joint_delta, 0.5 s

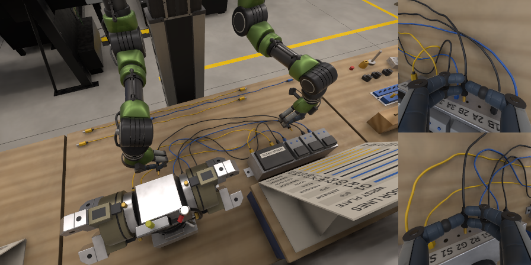R joints 7 0 91 -20 -90 -96, 453 -258 68, -1 34 -94, 4 94 34, 2, tips 0 -9 127, 12 9 131, -12 10 131. L joints 10 0 90 -20 -88 -99, 458 273 67, 0 -35 -94, -1 94 -35, 2, tips 0 9 127, 12 -9 131, -12 -10 131. Torso joints 818. Base. Camera 757 -206 691, -52 18 -84, 35 94 -1

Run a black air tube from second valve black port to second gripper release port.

R476545394506566499498t500509495i500489493m500489492 L500545394503579473498t500491495i500512492m500511492 B500500500
